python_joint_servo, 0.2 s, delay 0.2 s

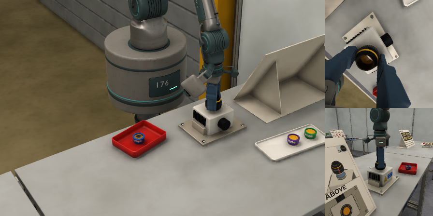R joints 2 31 119 1 30 135, 501 -10 108, 1 0 -100, 68 -73 0, 55. Torso joints 255. Base. Camera 1738 -910 1082, -73 42 -54, 50 86 -1
arm.servo_j([0.028, 0.535, 2.072, 0.013, 0.524, 2.355])
arm.gripper.move(0.055)
torso.move(0.255)
base.move(0.000, 0.000, 0.000)

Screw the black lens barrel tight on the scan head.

arm.servo_j([0.045, 0.526, 2.091, -0.005, 0.521, 2.653])
arm.gripper.move(0.045)
